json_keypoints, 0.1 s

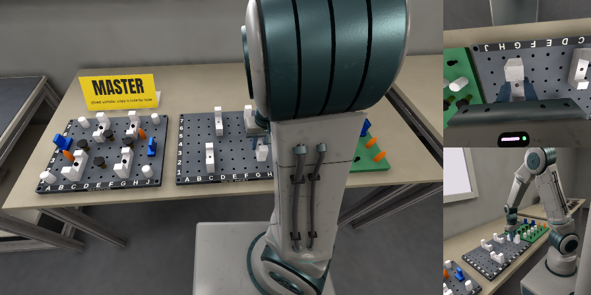R 398 18 91, 0 0 -100, -7 100 0, 26. Base. Head -1 54. Camera -4 149 644, 58 -1 -81, -1 -100 0
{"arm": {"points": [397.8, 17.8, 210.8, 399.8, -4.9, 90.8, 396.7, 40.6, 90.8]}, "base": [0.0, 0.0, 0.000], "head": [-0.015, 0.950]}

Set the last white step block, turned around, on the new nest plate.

{"arm": {"points": [393.7, 22.9, 187.3, 395.0, 13.4, 67.3, 394.0, 33.4, 67.4]}, "head": [-0.017, 0.949]}
